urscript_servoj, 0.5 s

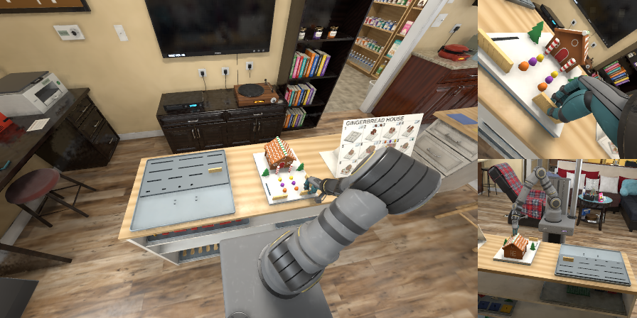R joints 68 24 10 129 73 31 -129, 331 -241 888, 1 1 -100, 100 8 1, 2, tips 12 29 104, 20 45 105, 5 44 105. Torso joints 586. Base. Camera 16 145 1554, 64 -11 -76, -17 -98 0
servoj([1.1824, 0.4160, 0.1785, 2.2443, 1.2765, 0.5351, -2.2498])
rq_move(248)
set_thumb([0.012, 0.029, 0.104])
set_index([0.020, 0.045, 0.105])
set_middle([0.005, 0.044, 0.105])
set_torso([0.586])
set_base([0.000, 0.000, 0.0000])

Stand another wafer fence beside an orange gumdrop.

servoj([1.1978, 0.4251, 0.1983, 2.2644, 1.3519, 0.5054, -2.3356])
rq_move(254)
set_thumb([0.013, 0.039, 0.101])
set_index([0.019, 0.041, 0.104])
set_middle([0.005, 0.039, 0.103])
set_base([0.000, 0.000, 0.0001])
